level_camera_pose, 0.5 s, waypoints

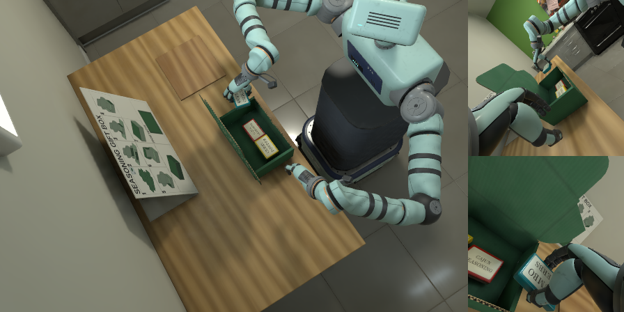R -85 1194 632, 0 100 1, -95 0 -32, 47, tips 13 7 105, 17 66 105, 3 67 105. L 96 1174 338, -15 98 14, 68 21 -70, 36, tips 13 -15 104, 18 -63 105, 3 -64 105. Base. Camera 2190, -8 94 33, 100 9 0
R479798408500600501405500468047t500500500i500500500m500500500 L524794334485598514568521430036t500500500i500500500m500500500 B500500500

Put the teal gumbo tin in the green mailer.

R489806388500600500415500447032t500522497i500486497m500492498 Lt500500499
